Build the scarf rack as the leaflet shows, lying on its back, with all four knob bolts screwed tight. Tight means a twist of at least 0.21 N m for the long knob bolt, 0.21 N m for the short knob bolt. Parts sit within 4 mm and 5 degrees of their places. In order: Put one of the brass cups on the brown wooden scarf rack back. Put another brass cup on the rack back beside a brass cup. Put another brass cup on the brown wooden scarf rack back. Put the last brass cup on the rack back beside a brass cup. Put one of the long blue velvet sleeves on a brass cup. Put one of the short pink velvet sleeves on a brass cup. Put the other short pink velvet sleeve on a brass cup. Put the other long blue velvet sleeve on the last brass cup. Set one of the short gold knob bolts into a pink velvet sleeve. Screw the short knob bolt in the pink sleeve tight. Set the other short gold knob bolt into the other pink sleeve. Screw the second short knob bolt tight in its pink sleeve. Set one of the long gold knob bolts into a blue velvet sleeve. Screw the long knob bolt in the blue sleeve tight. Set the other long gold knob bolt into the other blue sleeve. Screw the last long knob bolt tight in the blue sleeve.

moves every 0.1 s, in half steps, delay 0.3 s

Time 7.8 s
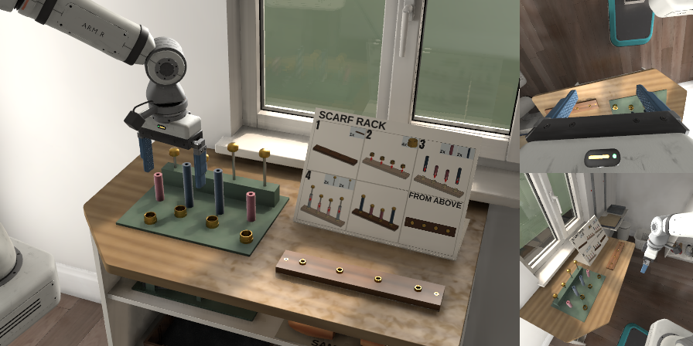C530 R455671537500600500413500550110e375568519

hold
B500500497
B500500490
B500500479
B500500466
R500500498 B500500452
B500500440
R500500498 B500500428
B500500417
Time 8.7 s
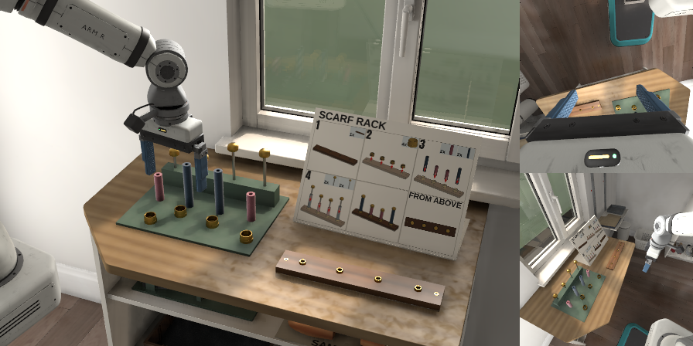C530 R457671533500600500416500554110e376568519

R500500498 B500499406
B500499398
B501498392
B501499387
R500500500500502500500 B500499382
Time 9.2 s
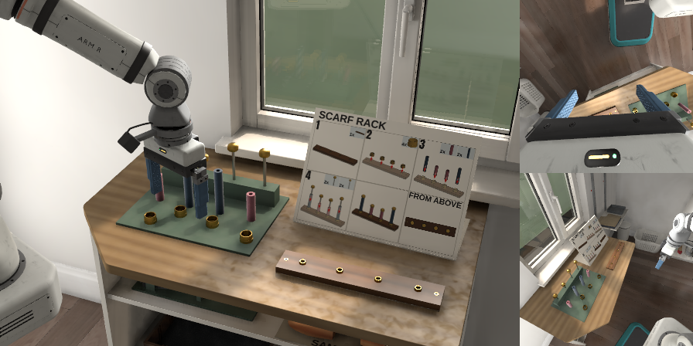C530 R460671509500600500430500571110e379568513

R496498498 B501497382
B501496382
B499499384
B499497388
B502493402
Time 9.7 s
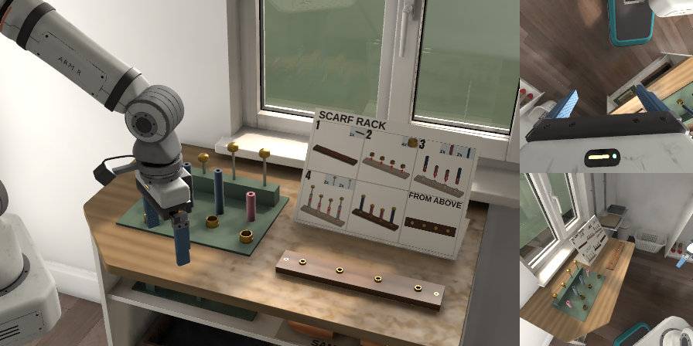C530 R459671480500600500452500588110e381568507

B501495411
R502502502 B498498421
B499495429
R504502498 B499493441
B497495450
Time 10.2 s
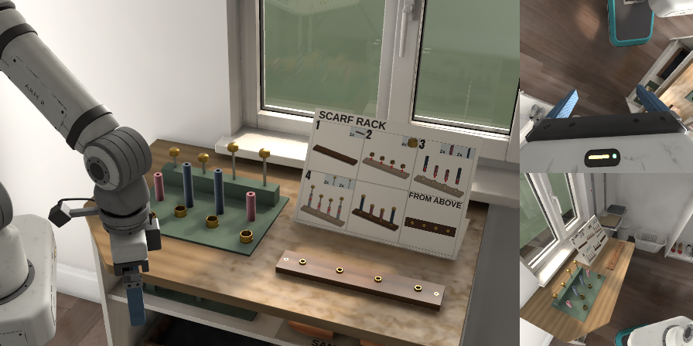C530 R447671451499600500480499598110e381568500

R495496508 B498495459
B498493471
R506504495500498500500 B499494484
B504494490
R498496506 B511494494
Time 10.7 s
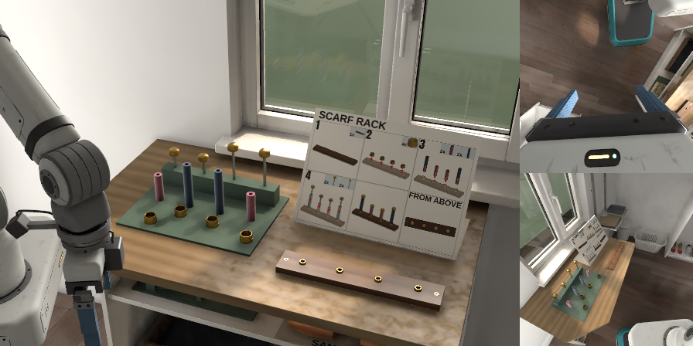C530 R439671439500600500494500600110e380568496

B518494502
B525496509
B532496514
B538497515
B542498515
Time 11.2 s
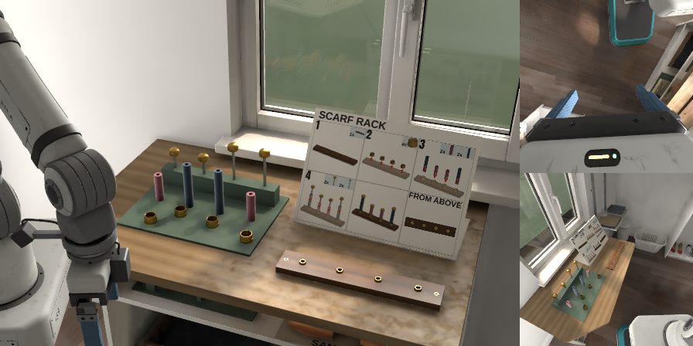C530 R445671436500600500497500600110e388568495

B546498515
B549499515
B551499515
B551500515
B550501515
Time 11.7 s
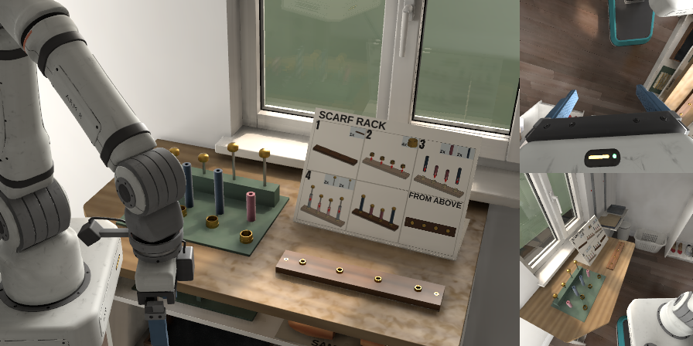C530 R466671436500600500497500600110e406568495

B547501515
B544502514
B540502514
B535502514
B529503512
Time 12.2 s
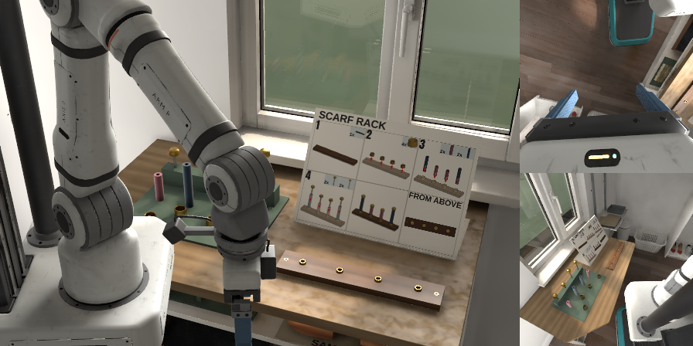C530 R495671437500600500497500600110e438568496

B521503511
B514503508
hold
B501504508
B500504514
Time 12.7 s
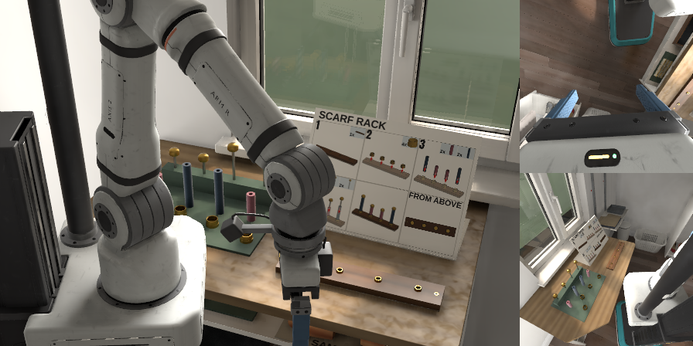C530 R511671438500600500496500600110e452568496

B500504524
B499504534
R500500502 B499504546
B500504556
R502500502 B500505567
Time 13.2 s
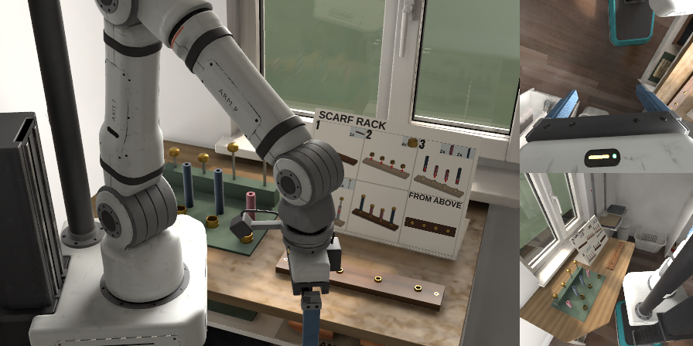C530 R513671441500600500493500600110e453568497

B499504577
B500505588
R498500500 B502506595
B501505600
R502502502 B499502604
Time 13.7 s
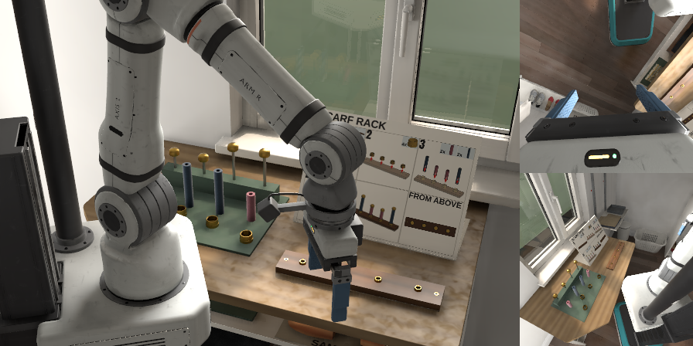C530 R522671455500600500477500597110e454568500

B501506608
R502500506500498500500 B501507609
B498503610
R497498486 B498504613
B502511603
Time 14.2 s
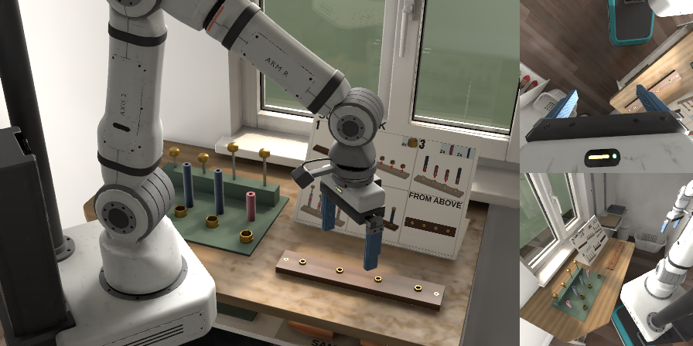C530 R534671490500600499448501585110e455568510

B500507598
B498503594
B498508589
B498511585
B495508583
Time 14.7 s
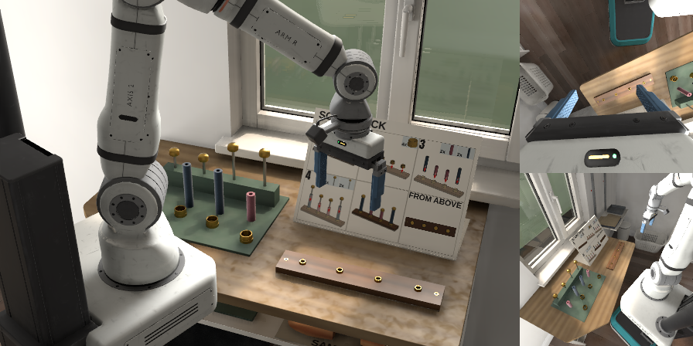C530 R536671521500600500423500563110e454568518

R503500482 B497510581
B499514565
B498511553
R503500492 B497510548
B497512538
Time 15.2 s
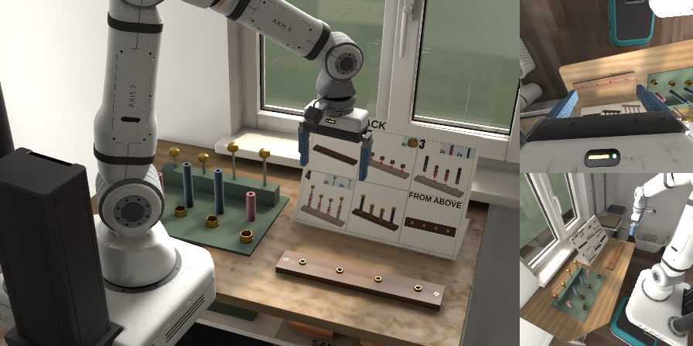C530 R529671548500600500410500543110e450568524

R496500506500502500500 B497513530
B498512523
R505500492
R502500498
hold
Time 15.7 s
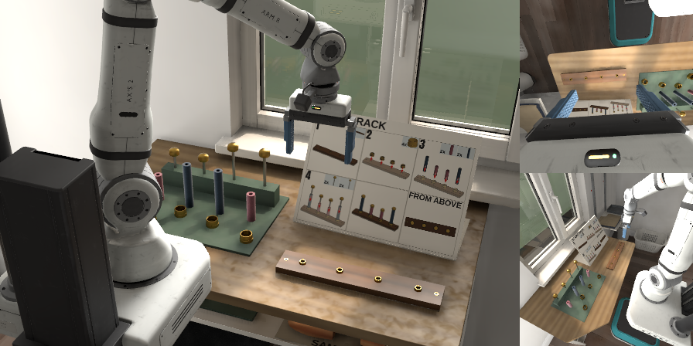C530 R525671556500600500407500536110e449568525

hold
hold
hold
hold
hold
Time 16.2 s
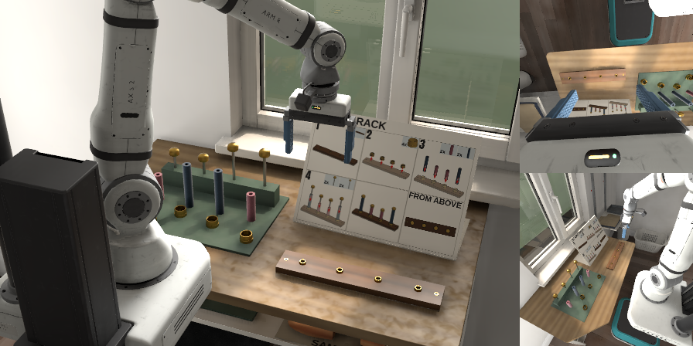C530 R525671557500600500406500535110e449568526

hold
hold
R493510509500500500460 B500500500
R484522523500500500460
R475534534500500500460
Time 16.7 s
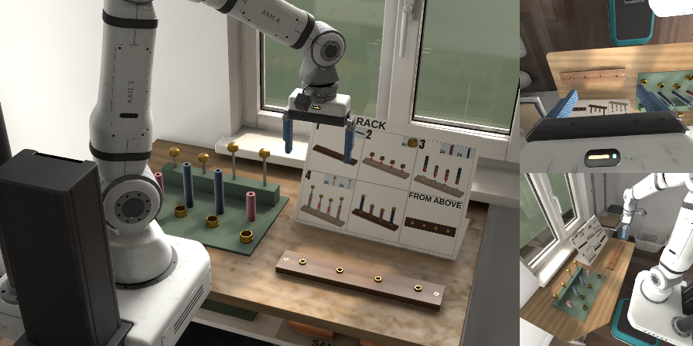C530 R525671557500600500406500534110e449568525

R469544540500500500460
R464548543500500500464
R464548545
R464546549
R466548551
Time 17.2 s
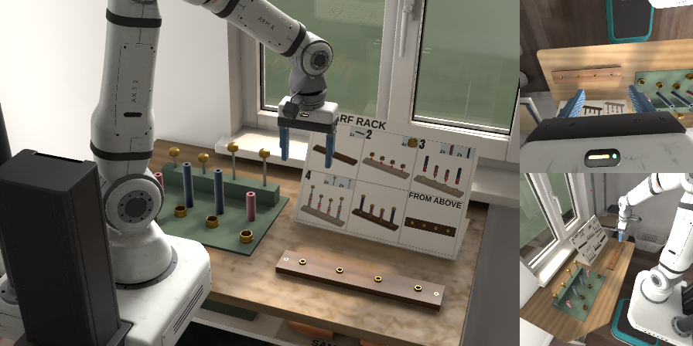C530 R518681566500600500406500535073e451569529

R464548551
R464548549
R462546547
R460546547
R460546547
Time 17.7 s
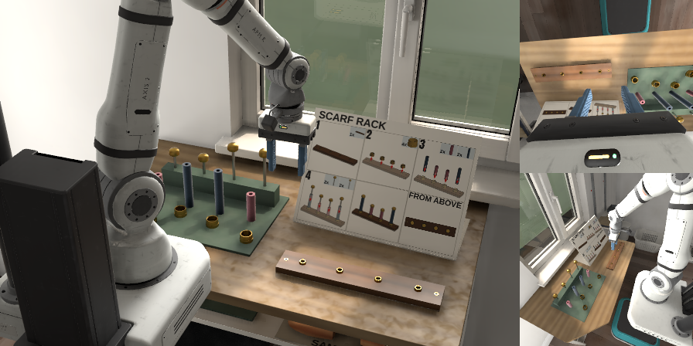C530 R509693578500600499406500535055e455570535

R462548547
R462550547
R462550547502502500500
R464552543
R469554538
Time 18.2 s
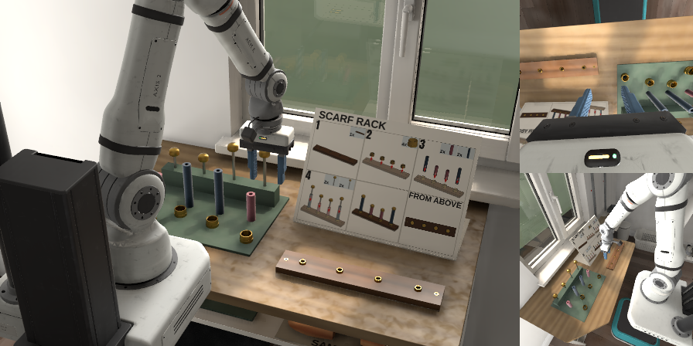C530 R499706591500600499406500535055e460574546

R475558534
R477560530
R480564524
R484568519
R487564515
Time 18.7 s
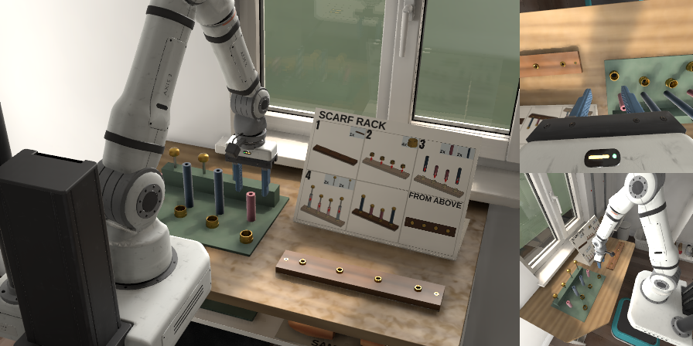C530 R490721601500600500406500535055e464581561

R487556513
R489542511500500500500
R493528507
hold
hold
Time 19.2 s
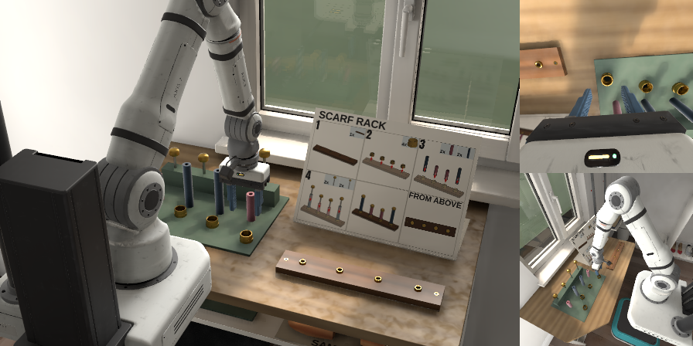C530 R486738606500600500406500535055e469593578

hold
R500500500
R500502500
R500512500
R500522500
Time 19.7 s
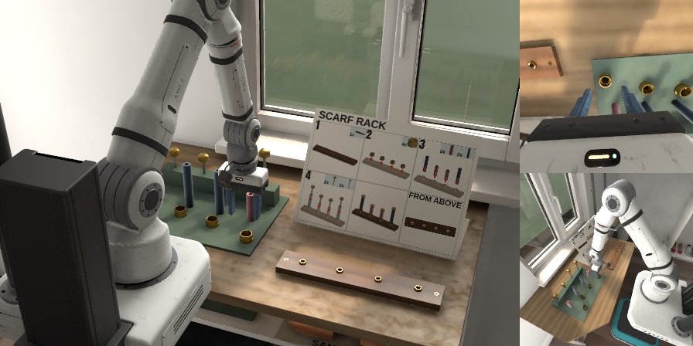C530 R486740607500600500406500535055e470594579

R502536502
R504546502
R504552500
R504550498500500500500
R502538498
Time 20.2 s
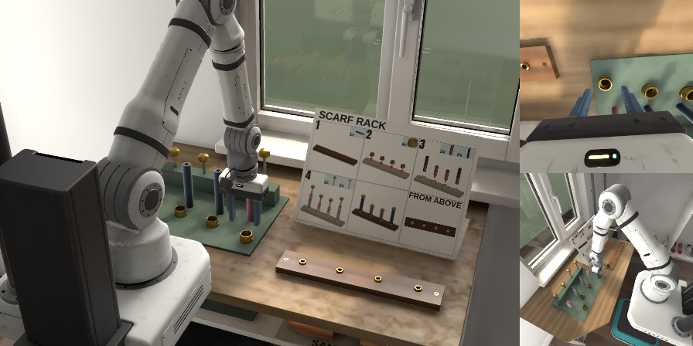C530 R486746607500600500406500535055e471597582

R502520500
R500508502
hold
R500500500
hold
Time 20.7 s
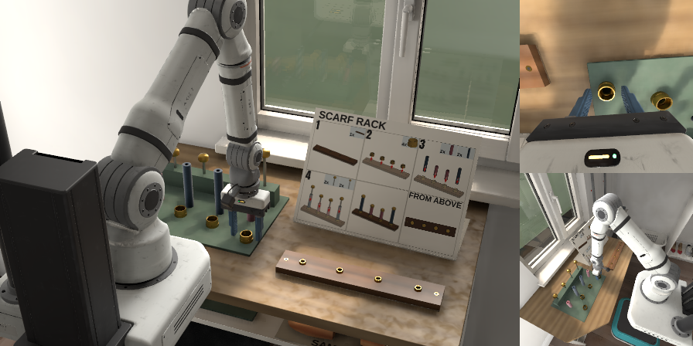C530 R487756607500600500406500535055e476607589

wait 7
R500500498500500500460
R498502496500500500460
R498502498500500500460
R500500500500500500460
R500500500500500500460
hold
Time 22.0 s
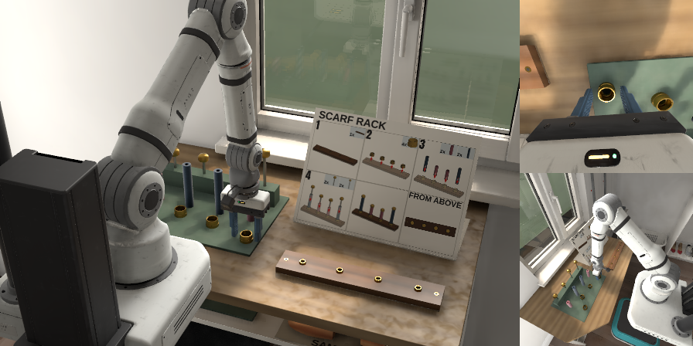C530 R486756607500600500406500535046e476607589

hold
hold
hold
R500484498
R500464496
R502444494
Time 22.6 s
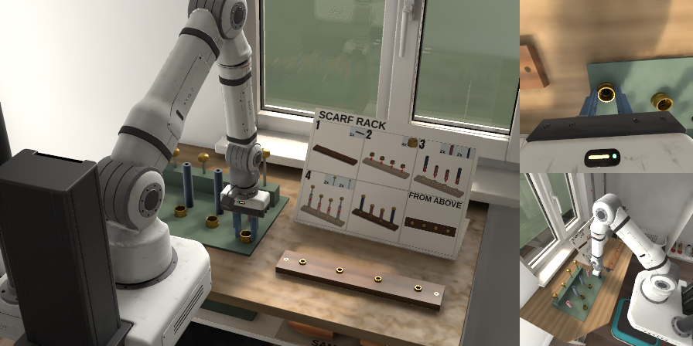C530 R486756607500600500406500535031e476607589

R509436491
R524444482
R539460469
R552474456
R560482449
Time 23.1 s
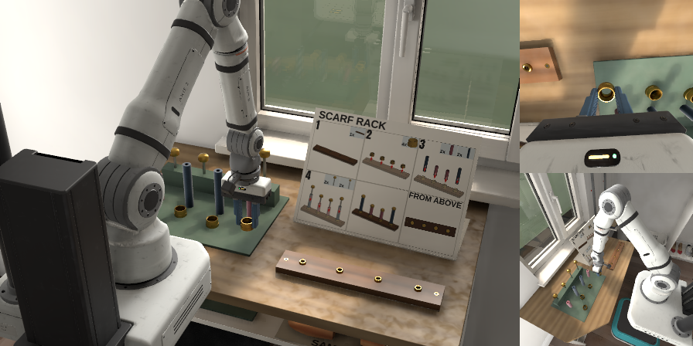C530 R489743605500600500406500535031e473596579

R565486447
R564488449
R564490451
R564490451
R560488453
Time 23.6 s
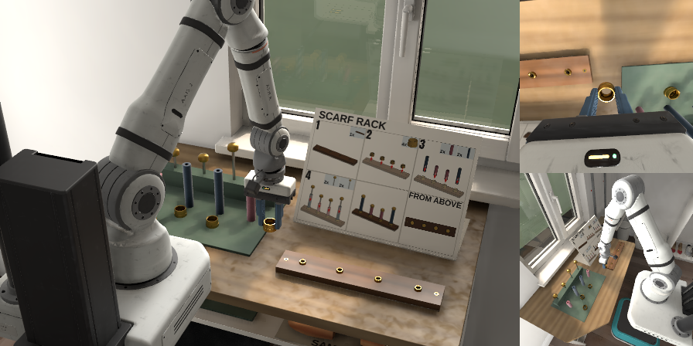C530 R505738591500600500406500535031e482592568

R552488456
R537492469
R524494482
hold
R502498498
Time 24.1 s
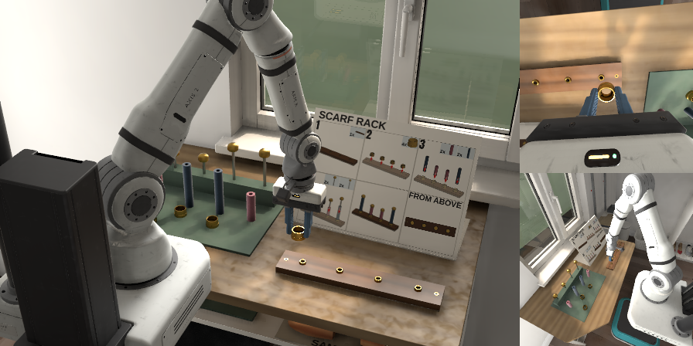C530 R518735580500600500406500535031e488592559

hold
hold
R500510500
R500524502
R498536502
R498542502
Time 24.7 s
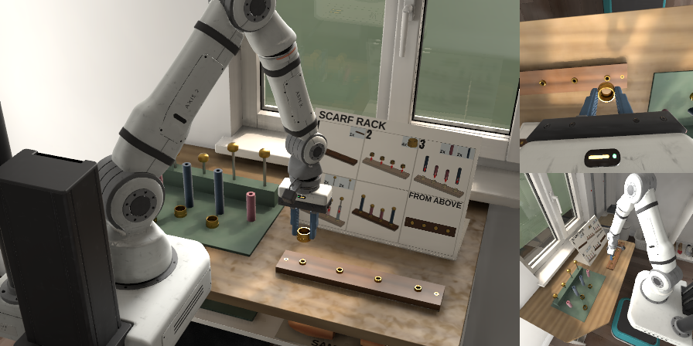C530 R521735579500600500406500535031e489591557

R498546500
R498546500
R498536500
R498520500
R500508500
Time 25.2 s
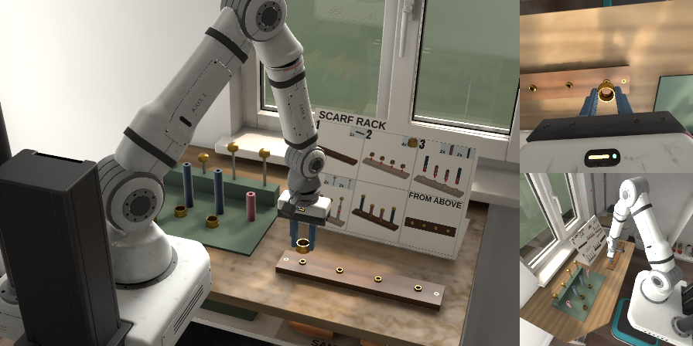C530 R520745579500600500406500535031e495598562

hold
hold
hold
hold
R500502498
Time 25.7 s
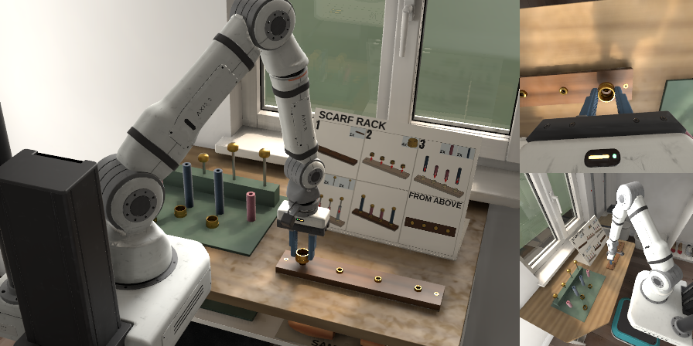C530 R520750579500600500406500535031e498603564

R500504498
R500504500
R500504500
R500506500
R500506498
R500504500
R498504500
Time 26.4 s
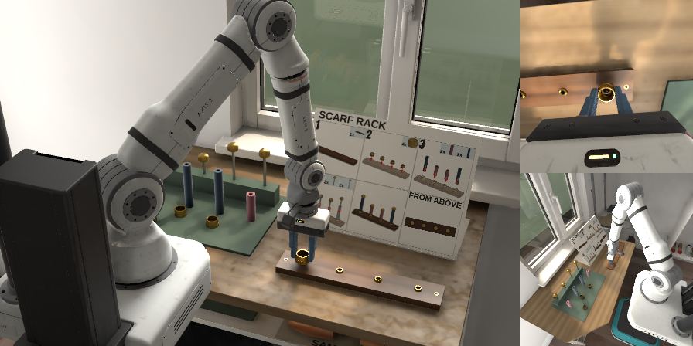C530 R520751579500600500406500535031e499603564

R500504500
R500506500
R500506500
R500504500
R500500500
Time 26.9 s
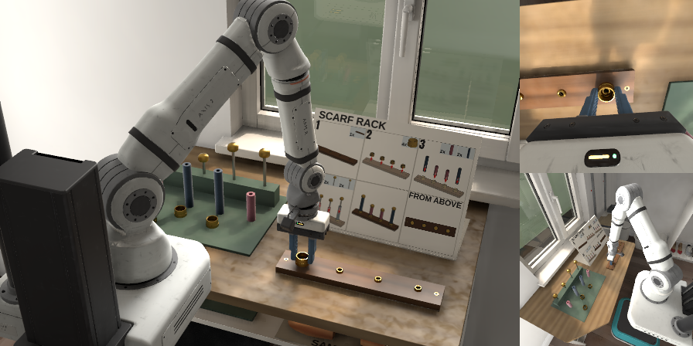C530 R520753579500600500406500535030e500605565

hold
hold
hold
hold
hold
R500500500500500500522
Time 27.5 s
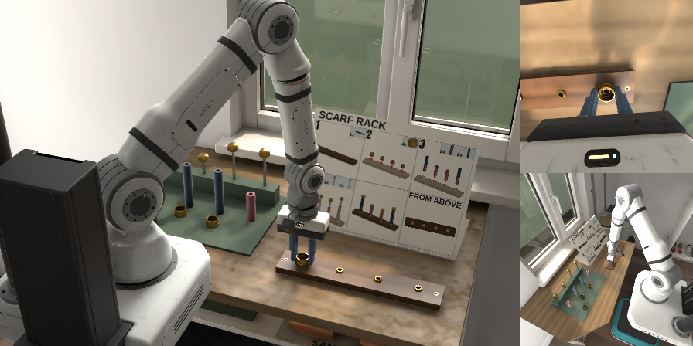C530 R520753579500600500406500535030e500605565

hold
hold
hold
hold
hold
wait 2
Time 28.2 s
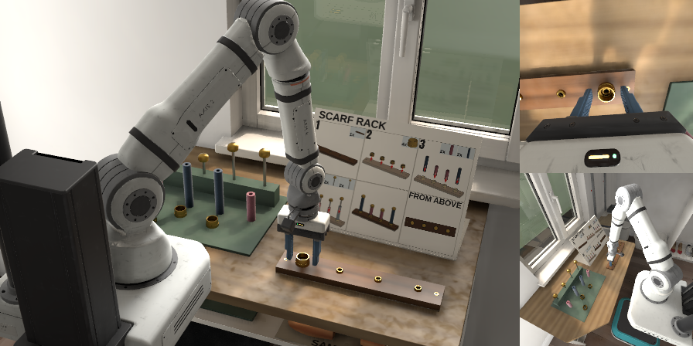C530 R520753579500600500406500535052e500605565

R500482500
R500464500
R496448504
R489442509
R472456520504500500500
R455476530506500498500
R445492540508500497500
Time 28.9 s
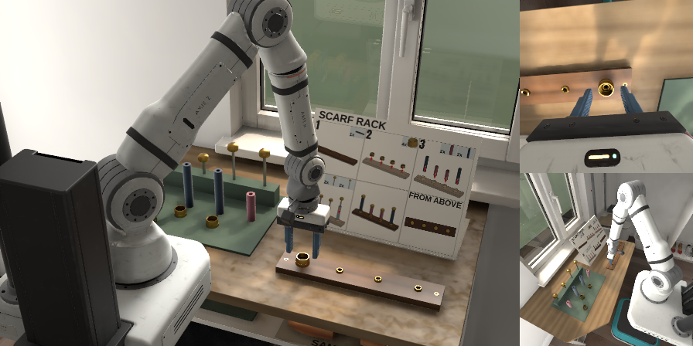C530 R520745580500600500406500535052e493597562

R438502545510500497500
R440506543510500497500
R445504540508500497500
R455502532506500498500
R470502522506500498500
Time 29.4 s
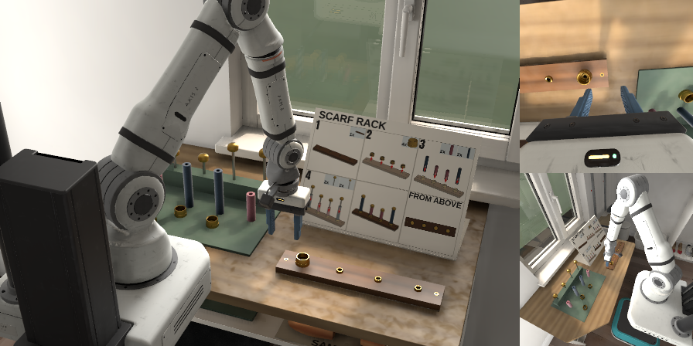C530 R506741589502600507406500535052e484593567

R483500515
R485500513504500500500
R483500513504500500500
R481500512504500498500
R483500513504500498500e489500509
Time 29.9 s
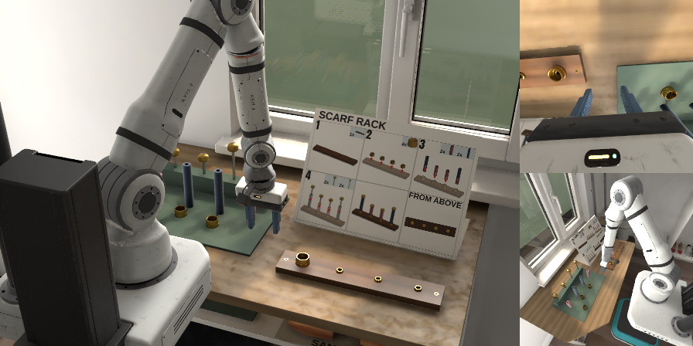C530 R497742596504599511407500536052e479593572

R481502511504500498500
R483502517506500498500e495498518
R477506514
R474508520506500498500
R472520524506500496500
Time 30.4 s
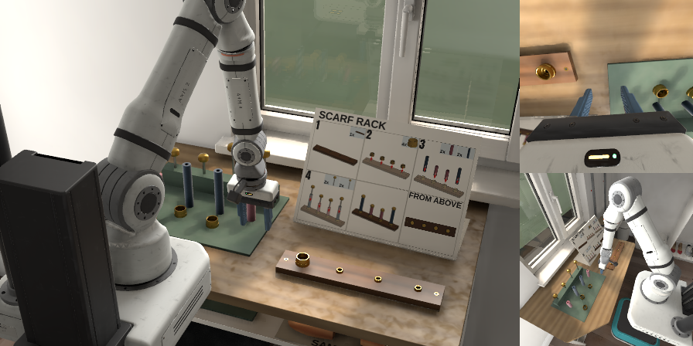C530 R493742599505599513407500536052e476593573

R470512526
R462508529506500495500
R460506529506498496500
R476502518504498498500
hold
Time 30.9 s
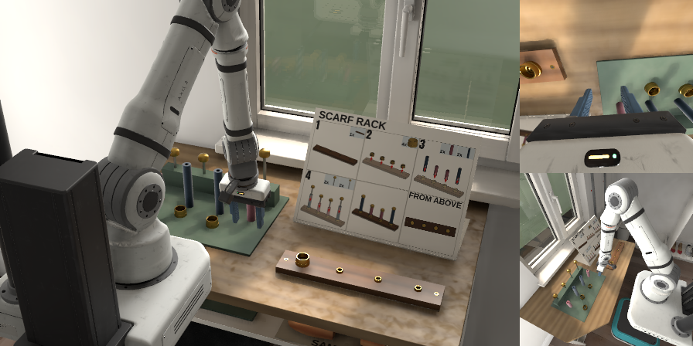C530 R487743603505599516407499536052e473594577

hold
hold
hold
hold
R498498502502500500500
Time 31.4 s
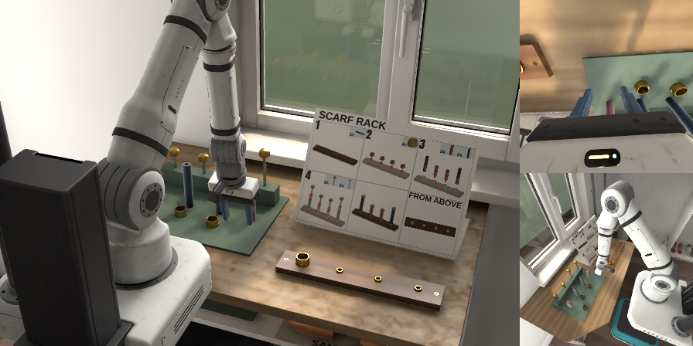C530 R482743607507598519406500535052e469595580

R496498506
R495498508502500502500
R495496510504500502500
R493494513504500502500
R489494515504500502500
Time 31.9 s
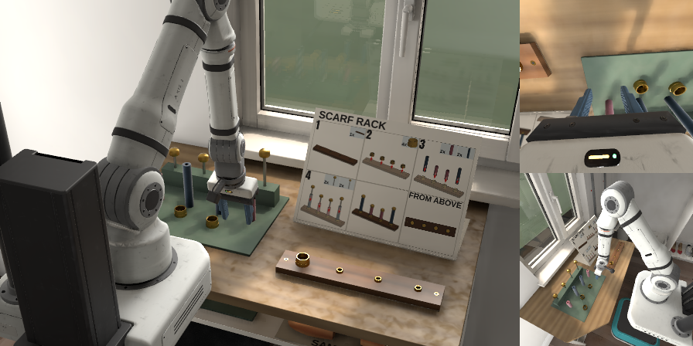C530 R481743608507598520406499535052e469595580

R487494517504498504500
R486492519505498506500
R484492519505498506500
R480492518505498506500
R476490520504498506500
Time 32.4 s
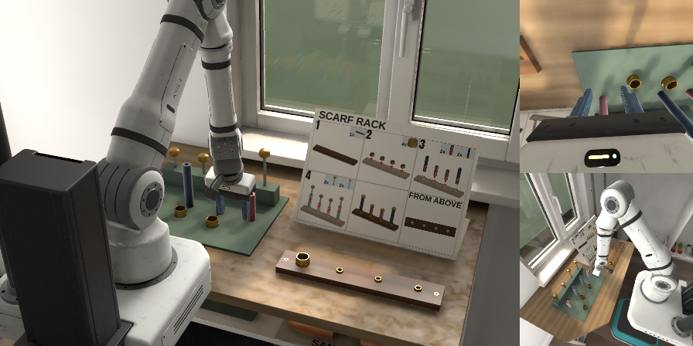C530 R479742612503597524406495534052e467594580

R474490518503498508500
R475490516501498510500
R473490514501498510500
R471490512499498510500
R471490508497498510500
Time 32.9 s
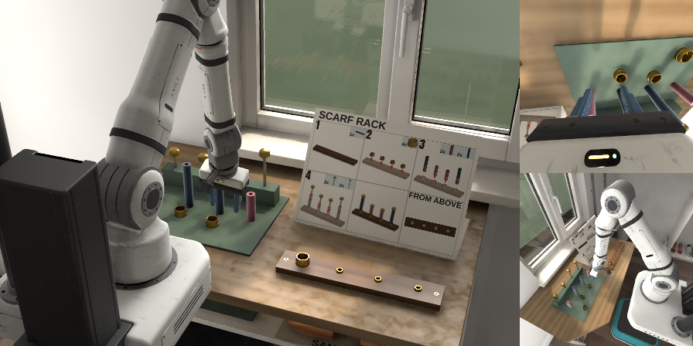C530 R472739617495596527406487532052e465593580

R474492504495498510500
R474492500493498507500
R474492498491498507500
R478492494492498505500
R485494493490498503500
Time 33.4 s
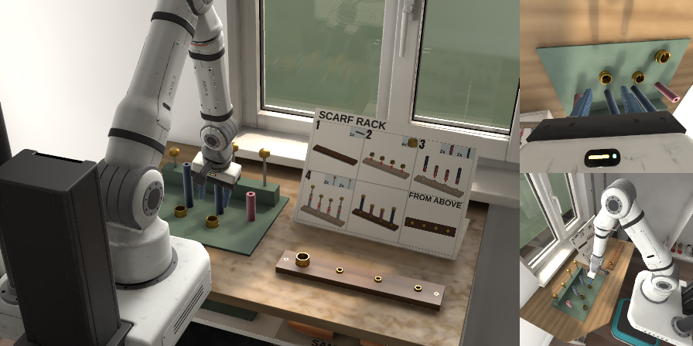C530 R465736619487596524407480530052e461591579

R487494491488500503500
R489494489488500501500
R495494490488500497500
R499494490488500495500
R503494490488500495500
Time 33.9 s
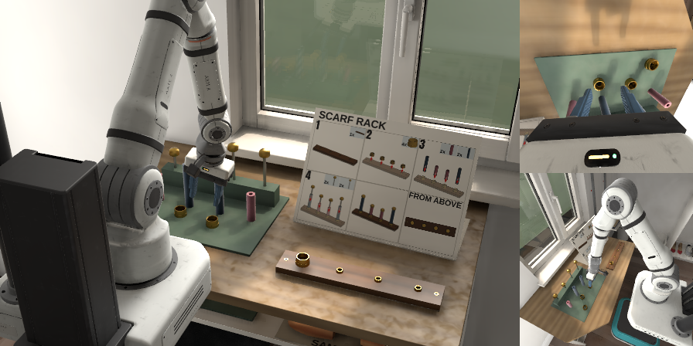C530 R461735618484597515407480531052e459590579

R505494490491502493500
R507494493491502491500
R509496493493500491500
R510496497495500492500
R510494497495502492500
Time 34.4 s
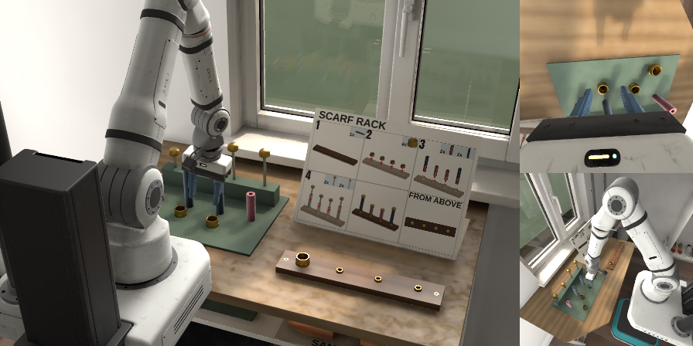C530 R461733615490599505407489534052e456589578

R510494499495502492500
R510496499496502494500
R508496499498502494500
R506496498
R504498500498500496500
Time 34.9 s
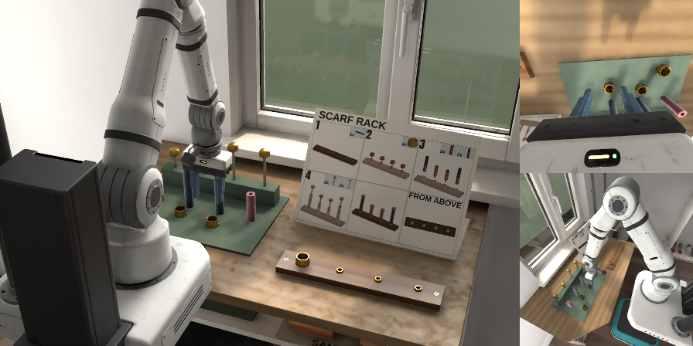C530 R464732614497600501406497535052e454588578

hold
hold
hold
hold
R500498500
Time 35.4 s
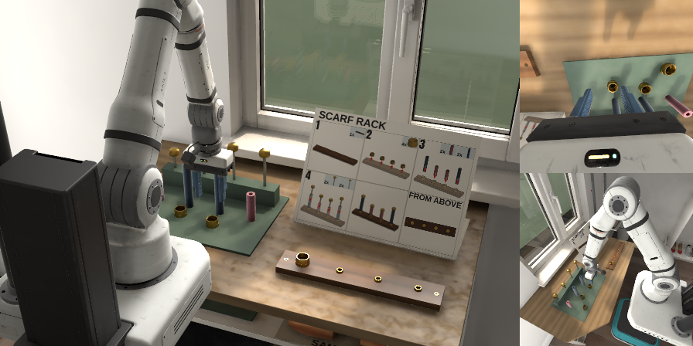C530 R465732614500600500407500535052e454588578

hold
Re499502492
Re497506486
Re495508484
Re495506482
Re494508479
Re494510477
